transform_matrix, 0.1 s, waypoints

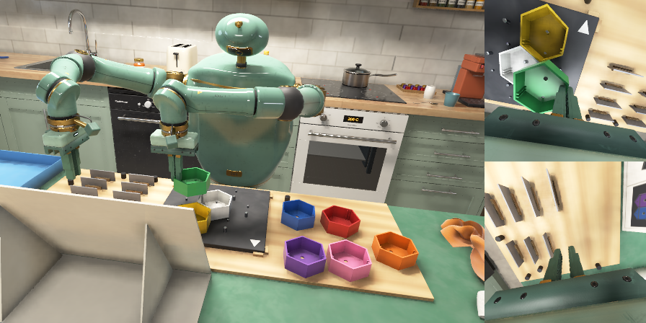R 568 -362 115, 0 1 -100, 100 0 0, 14. L 513 -108 109, -1 1 -100, 1 -100 -1, 2. Base. Camera 1271 144 531, -90 -9 -42, -13 99 6
right matrix: -0.004 1.000 0.000 0.568 1.000 0.004 0.005 -0.362 0.005 0.000 -1.000 0.115; gripper: 0.014
left matrix: 1.000 0.014 -0.009 0.513 0.015 -1.000 0.014 -0.108 -0.008 -0.014 -1.000 0.109; gripper: 0.002
base: 0.000 0.000 0.000

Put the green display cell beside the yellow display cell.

right matrix: -0.004 1.000 0.000 0.567 1.000 0.004 0.005 -0.361 0.005 0.000 -1.000 0.116
left matrix: 1.000 0.017 0.002 0.517 0.017 -1.000 0.007 -0.121 0.002 -0.007 -1.000 0.104; gripper: 0.000
